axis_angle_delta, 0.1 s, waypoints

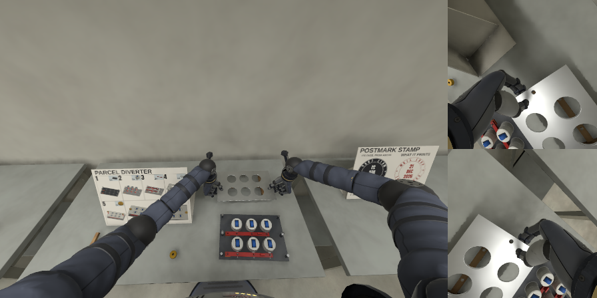R 528 -272 81, 1 64 -76, -1 -76 -64, 6, tips 15 37 123, 24 59 126, 7 57 125, -10 41 57, -22 41 52. L 531 4 81, -1 -65 -76, -1 -76 65, 6, tips 15 -38 123, 23 -59 125, 6 -58 124, -10 -41 58, -21 -41 52. Base. Camera 134 -3 798, 70 -3 -72, -4 -100 0

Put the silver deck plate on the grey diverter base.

right position: -9.9 -0.1 0.4; rotation: -0.06 -0.21 0.98 0.7; gripper: 0.0; thumb: 0.1 1.4 -0.5; index: -0.2 -1.2 -0.4; middle: -0.1 -0.8 -0.4; ring: 0.0 0.1 -0.1; little: 0.0 0.0 0.0
left position: -9.3 -0.3 0.3; rotation: 0.82 -0.54 0.16 0.7; gripper: 0.0; thumb: 0.1 -1.4 -0.6; index: -0.2 1.3 -0.5; middle: -0.1 0.7 -0.3; ring: 0.0 0.0 0.0; little: 0.0 -0.1 -0.1
base: 0.0 0.0 0.0
